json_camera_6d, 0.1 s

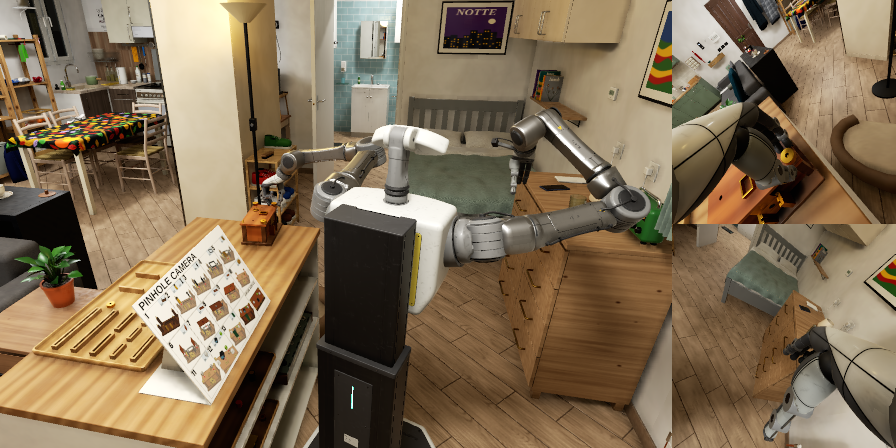R 609 -133 1428, 0 91 42, 49 -37 79, 104, tips 9 -10 133, 25 112 135, 7 113 135, -11 113 131. L -270 -95 1826, 1 90 44, 94 14 -31, 28, tips 15 -29 134, 26 -72 135, 7 -72 135, -11 -43 71. Base. Camera 808, 0 -91 -42
{"right": {"position": [0.609, -0.133, 1.428], "rotation": [-0.872, -0.210, 0.442, 0.490, -0.366, 0.792], "gripper": 0.104, "thumb": [0.009, -0.010, 0.133], "index": [0.025, 0.112, 0.135], "middle": [0.007, 0.113, 0.135], "ring": [-0.011, 0.113, 0.131]}, "left": {"position": [-0.270, -0.095, 1.826], "rotation": [0.343, -0.411, 0.845, 0.939, 0.143, -0.311], "gripper": 0.028, "thumb": [0.015, -0.029, 0.134], "index": [0.026, -0.072, 0.135], "middle": [0.007, -0.072, 0.135], "ring": [-0.011, -0.043, 0.071]}, "base": [0.000, 0.000, 0.000]}

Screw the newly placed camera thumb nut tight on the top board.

{"right": {"position": [0.609, -0.133, 1.428], "rotation": [-0.872, -0.210, 0.442, 0.489, -0.367, 0.791], "gripper": 0.104, "thumb": [0.009, -0.010, 0.133], "index": [0.025, 0.112, 0.135], "middle": [0.007, 0.113, 0.135], "ring": [-0.011, 0.113, 0.131]}, "left": {"position": [-0.270, -0.094, 1.829], "rotation": [-0.054, -0.423, 0.904, 0.999, -0.027, 0.047], "gripper": 0.027, "thumb": [0.015, -0.029, 0.134], "index": [0.026, -0.072, 0.135], "middle": [0.007, -0.072, 0.135], "ring": [-0.011, -0.043, 0.070]}, "base": [0.000, 0.000, 0.000]}
